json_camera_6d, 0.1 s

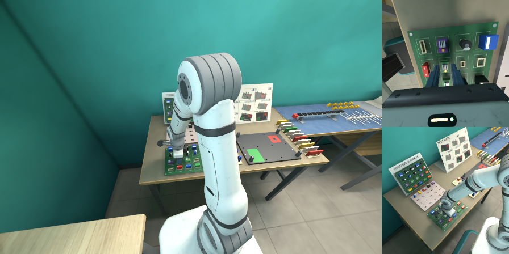R -67 187 733, 0 75 67, -11 -66 74, 26. Camera 1470, 0 -75 -67
{"arm": {"position": [-0.067, 0.187, 0.733], "rotation": [-0.994, 0.073, -0.084, -0.111, -0.662, 0.741], "gripper": 0.026}}

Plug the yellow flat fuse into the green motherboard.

{"arm": {"position": [-0.068, 0.170, 0.719], "rotation": [-0.994, 0.070, -0.080, -0.107, -0.663, 0.741], "gripper": 0.026}}
